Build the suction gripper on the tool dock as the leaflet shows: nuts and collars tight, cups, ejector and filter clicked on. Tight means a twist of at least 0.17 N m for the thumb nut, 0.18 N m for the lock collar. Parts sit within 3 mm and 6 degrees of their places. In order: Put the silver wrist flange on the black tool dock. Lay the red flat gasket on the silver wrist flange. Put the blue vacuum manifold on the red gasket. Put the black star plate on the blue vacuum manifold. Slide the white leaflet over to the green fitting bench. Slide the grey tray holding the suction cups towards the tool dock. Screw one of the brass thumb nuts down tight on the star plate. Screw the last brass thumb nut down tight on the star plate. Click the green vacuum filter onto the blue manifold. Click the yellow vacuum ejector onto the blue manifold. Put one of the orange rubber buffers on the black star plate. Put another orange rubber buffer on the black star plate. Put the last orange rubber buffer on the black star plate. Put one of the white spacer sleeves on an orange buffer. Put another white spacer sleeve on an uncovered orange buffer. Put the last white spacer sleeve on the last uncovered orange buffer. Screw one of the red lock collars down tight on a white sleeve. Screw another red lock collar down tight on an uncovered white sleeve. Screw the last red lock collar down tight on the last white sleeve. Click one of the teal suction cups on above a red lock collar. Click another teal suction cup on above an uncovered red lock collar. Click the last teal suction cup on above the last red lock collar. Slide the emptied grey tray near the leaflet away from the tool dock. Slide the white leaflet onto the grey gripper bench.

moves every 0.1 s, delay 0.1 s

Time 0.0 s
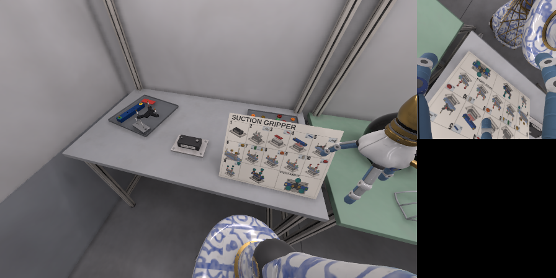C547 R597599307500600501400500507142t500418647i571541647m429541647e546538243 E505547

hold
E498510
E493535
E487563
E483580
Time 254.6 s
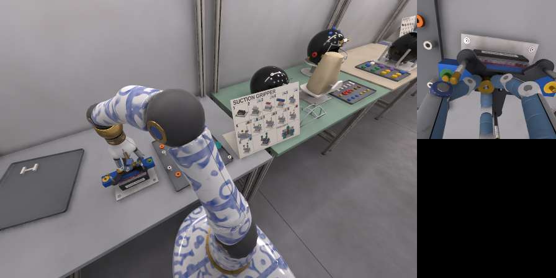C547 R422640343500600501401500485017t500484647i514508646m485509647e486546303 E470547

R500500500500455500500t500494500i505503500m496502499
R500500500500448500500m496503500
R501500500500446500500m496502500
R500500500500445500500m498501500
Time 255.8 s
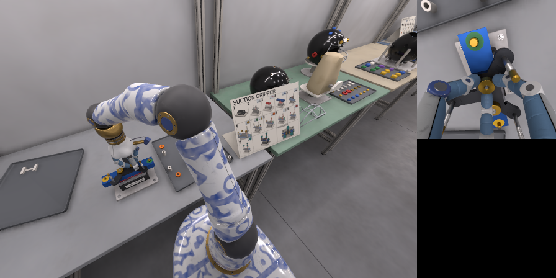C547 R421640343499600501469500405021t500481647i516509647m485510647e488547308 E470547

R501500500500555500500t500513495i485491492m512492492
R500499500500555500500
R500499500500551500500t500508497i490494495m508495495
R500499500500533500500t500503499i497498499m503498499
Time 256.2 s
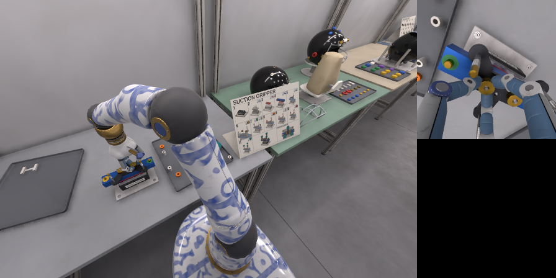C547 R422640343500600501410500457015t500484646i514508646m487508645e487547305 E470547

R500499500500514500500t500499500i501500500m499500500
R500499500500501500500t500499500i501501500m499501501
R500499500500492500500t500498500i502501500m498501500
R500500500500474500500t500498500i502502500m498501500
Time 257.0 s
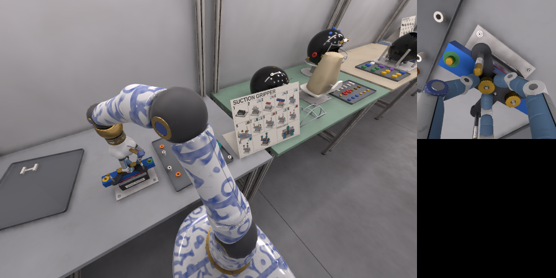C547 R421640343500600501425500433025t500479646i518511646m483510646e487547306 E470547

R500499500500449500500t500501501i499499501m501499501
R500499500500468500500t500503501i496498501m503498501
R500500500500488500500t500504501i496498500
R500500500500499500500t500505500i495497500m505497500
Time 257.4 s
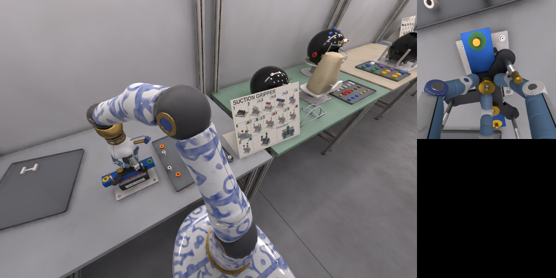C547 R421640343499600501484500401024t500480647i518510647m483510647e488547308 E470547

R500500500500507500500t500505499i499499499m501500499
R500500500500526500500t500502499i496498498m504498498
R500500500500544500500t500507497i490494495m509495495
R500499500500553500500t500510495i486492493m514492493
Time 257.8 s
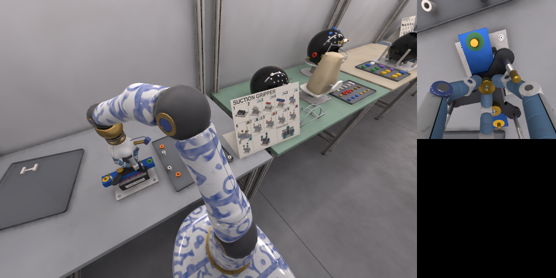C547 R421640344499600501470500405017t500484647i514508647m486508646e488547307 E470547

R500499500500555500500t500511495m513491493
R500499500500555500500i487494493
R500499500500551500500t500508496i490496495m509493495
R500499500500534500500t500503499i496499499m503497499
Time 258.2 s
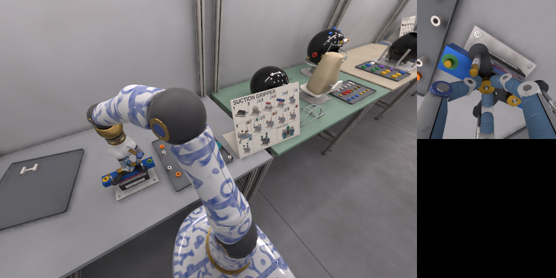C547 R422640343500600501406500466013t500485646i513506646m488508646e486547304 E470547

R500499500500513500500t500499500i501500500m499500500
R500499500500501500500t500499500i501501500m499501500
R500500500500492500500t500498499i501501499m498501499
R500500500500473500500t500498499i502501499m498501499
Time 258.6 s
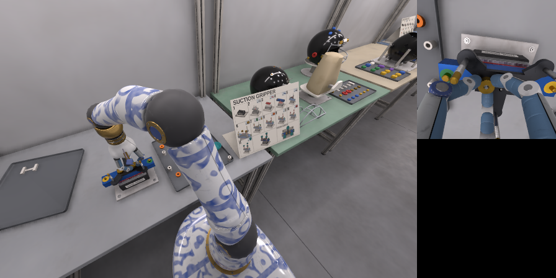C547 R422640343500600501401500485017t500483647i515507647m487509647e485546303 E470547

R500500499500455500500t500495500i504503500m496502500
R501500500500447500500t500495500m495502500
R501500500500445500500t500497501i503503501m496501501
R500499500500445500500
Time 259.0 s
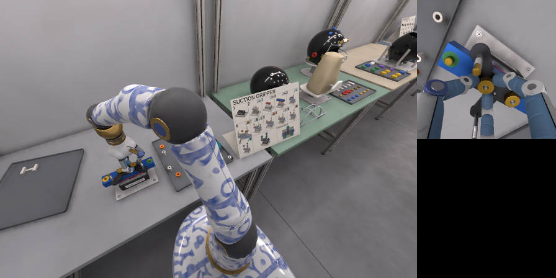C547 R422640343500600501425500434025t500478646i518509646m484511646e487547305 E470547

R500499500500449500500t500502500i498499500m501498500
R500500500500468500500t500505500i496498500m504497500
R500500500500489500500t500506500
R500500500500499501500t500505500i496498500m504498500
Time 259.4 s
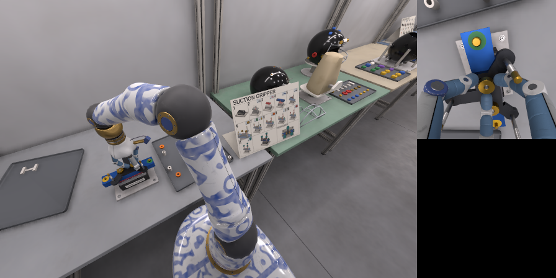C547 R421640343499600501485500401024t500479647i517510647m483510646e488547308 E470547

R500500500500506501500t500501500i499499500m501499500
R500500500500526500500t500504498i493496497m506496497
R500500500500545499500t500508496i488494494m511493494
R500500500500553500500t500511495i485493492m514491492
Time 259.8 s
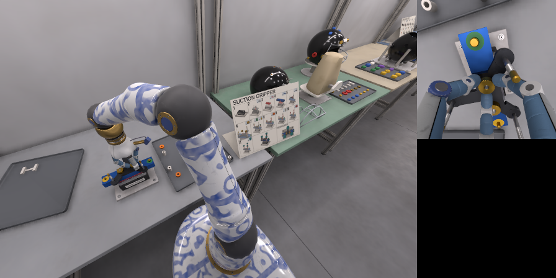C547 R421640344499600501469500405020t500482647i516508647m484509647e488547307 E470547

R500499500500555500500t500510495i485494492
R500499500500555500500m513493493
R500499500500551500500i485495493
R500499500500531500500
